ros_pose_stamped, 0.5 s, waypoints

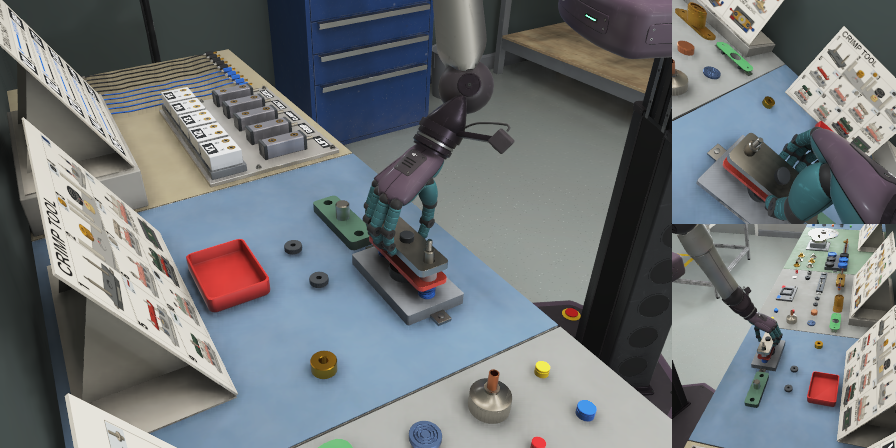R 455 260 867, 0 1 -100, 86 51 0, 48, tips 15 14 125, 21 78 126, 4 76 126, -12 75 122, -27 79 110. Camera 580 995 1401, -2 -83 -56, -100 5 -4
pose: {position: {x: 0.4553, y: 0.2599, z: 0.8666}, orientation: {x: -0.494, y: -0.870, z: -0.003, w: 0.002}}
gripper: {position: 0.0478}
thumb: {thumb_x: 0.0151, thumb_y: 0.0142, thumb_z: 0.1245}
index: {index_x: 0.0206, index_y: 0.0781, index_z: 0.1257}
middle: {middle_x: 0.0040, middle_y: 0.0758, middle_z: 0.1260}
ring: {ring_x: -0.0122, ring_y: 0.0749, ring_z: 0.1219}
little: {little_x: -0.0274, little_y: 0.0794, little_z: 0.1096}

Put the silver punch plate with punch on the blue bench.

pose: {position: {x: 0.4550, y: 0.2599, z: 0.8728}, orientation: {x: -0.494, y: -0.870, z: -0.002, w: 0.002}}
gripper: {position: 0.0296}
thumb: {thumb_x: 0.0172, thumb_y: 0.0450, thumb_z: 0.1172}
index: {index_x: 0.0207, index_y: 0.0612, index_z: 0.1221}
middle: {middle_x: 0.0039, middle_y: 0.0659, middle_z: 0.1231}
ring: {ring_x: -0.0122, ring_y: 0.0690, ring_z: 0.1210}
little: {little_x: -0.0274, little_y: 0.0726, little_z: 0.1096}
